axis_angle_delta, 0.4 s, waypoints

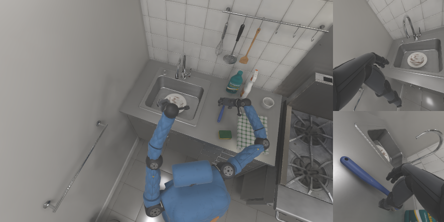R 555 -558 219, 25 -15 -96, 73 68 9, 62, tips 16 6 124, 27 84 125, 6 86 125, -16 85 121. L 525 -34 577, 0 0 -100, -100 0 0, 96, tips 17 13 122, 29 -106 123, 6 -107 125, -18 -107 121. Camera 60 135 1491, 45 -16 -88, -39 -92 -4

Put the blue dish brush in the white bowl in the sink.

right position: 0.0 0.0 -1.6; rotation: 0.50 -0.86 0.08 0.1; gripper: 5.1; thumb: 0.0 0.4 0.0; index: 0.0 -0.8 0.0; middle: 0.0 -0.8 0.0; ring: 0.0 -0.8 0.0
left position: 0.0 0.0 0.0; rotation: -0.73 -0.68 -0.01 0.1
